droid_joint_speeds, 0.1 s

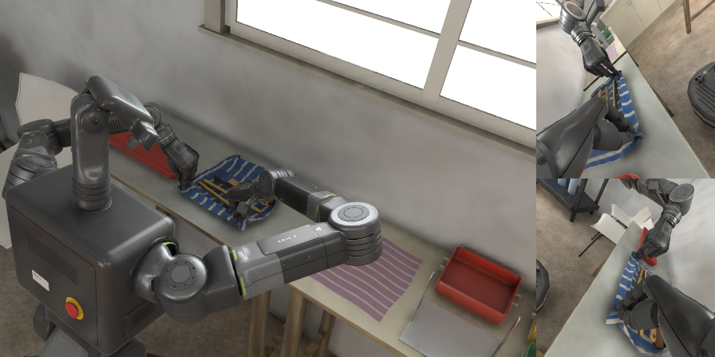R joints 113 39 -115 110 108 -33 -27, 455 -43 816, 7 3 -100, 9 99 4, 0, tips 15 41 125, 24 49 125, 5 42 123, -10 43 56, -22 42 51. L joints 67 55 -55 108 97 -70 -43, 462 172 816, 7 -3 -100, -8 100 -3, 0, tips 14 -40 125, 23 -49 125, 7 -45 125, -10 -41 57, -21 -40 52. Torso joints 181. Base. Camera -319 -608 1757, 65 41 -64, 58 -81 7

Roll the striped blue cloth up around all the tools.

[0.03, 0.03, 0.11, -0.05, 0.11, -0.15, -0.08, 1.00, 0.000, 0.000, 0.000, 0.000, 0.000, 0.000, 0.000, 0.000, 0.000, 0.000, 0.000, 0.000, 0.000, 0.000, 0.000, 0.10, -0.04, 0.04, -0.10, 0.06, -0.11, -0.01, 1.00, 0.000, 0.000, 0.000, 0.000, 0.000, 0.000, 0.000, 0.000, 0.000, 0.000, 0.000, 0.000, 0.000, 0.000, 0.000, 0.000, 0.000, 0.000, 0.00]
